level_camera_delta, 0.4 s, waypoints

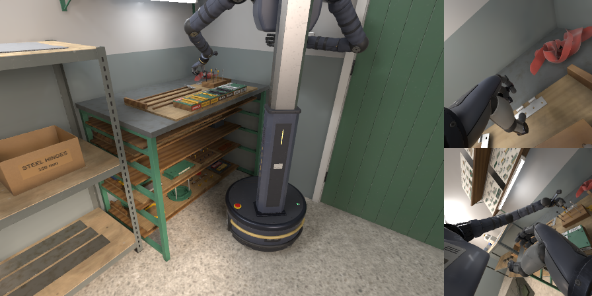R 292 93 1555, -61 -9 -79, -79 1 61, 45, tips 15 17 124, 21 77 125, 4 77 125, -12 78 122, -27 80 109. L -159 396 1892, 1 99 11, 75 6 -66, 32, tips 16 -14 111, 16 -79 111, 6 -44 74, -10 -40 66, -22 -39 60. Base. Camera 1314, 1 46 89, 100 -1 0

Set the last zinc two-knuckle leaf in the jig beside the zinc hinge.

R500500500500500500501t500499500i500501500m500500500r500500500l500500500 L500513483495489495496t500497495i500502497m500500500r500500500l500500500 B500500500
